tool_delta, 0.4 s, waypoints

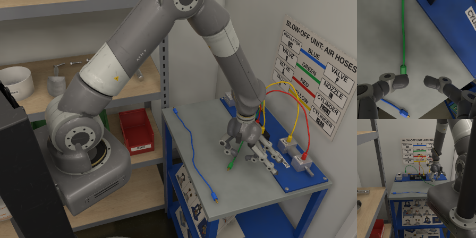R 233 809 758, 6 100 -3, 88 -6 -47, 26, tips 0 -26 158, 30 125 157, 0 24 160, -30 125 157. Base. Camera 870, 1 64 77, 100 -1 0

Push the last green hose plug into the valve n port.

R495470530501500501500t500500500m500500500r500501500
